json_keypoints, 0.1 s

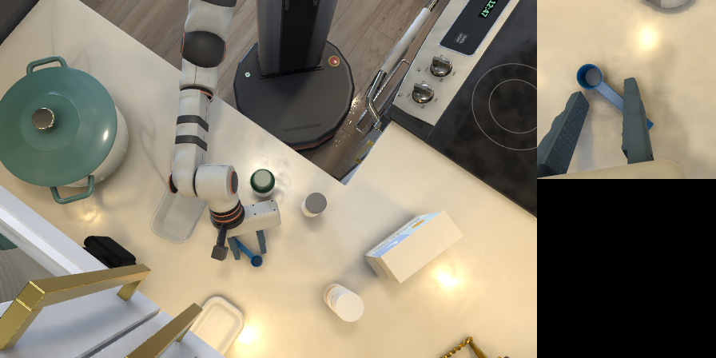R 623 -275 19, 64 4 -77, 7 -100 0, 47. Camera 617 -210 936, -15 3 -99, 16 99 0
{"arm": {"points": [546.3, -279.6, 111.0, 621.2, -241.4, 19.1, 625.6, -308.0, 19.3]}}

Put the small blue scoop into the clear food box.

{"arm": {"points": [545.8, -270.0, 111.3, 621.5, -245.3, 19.4, 624.2, -284.7, 19.5]}}
